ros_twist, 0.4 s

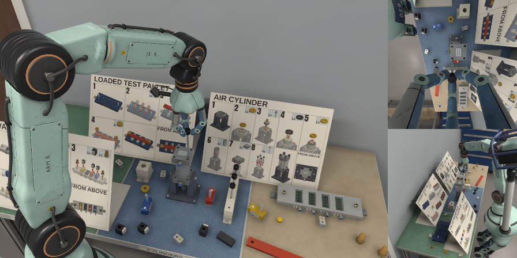R 343 -219 324, -1 0 -100, 86 -52 -1, 13, tips 0 -15 147, 12 7 147, -13 7 146. Base. Camera -355 -417 979, 72 18 -67, 25 -97 0

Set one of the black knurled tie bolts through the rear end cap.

twist: {linear: {x: 0.002, y: 0.001, z: -0.021}, angular: {x: 0.02, y: 0.01, z: 0.00}}
gripper: {position: 0.000}
thumb: {thumb_x: 0.000, thumb_y: 0.000, thumb_z: 0.000}
index: {index_x: 0.000, index_y: 0.000, index_z: 0.000}
middle: {middle_x: 0.000, middle_y: 0.000, middle_z: 0.000}
cmd_vel: {linear: {x: 0.000, y: 0.000}, angular: {z: 0.000}}
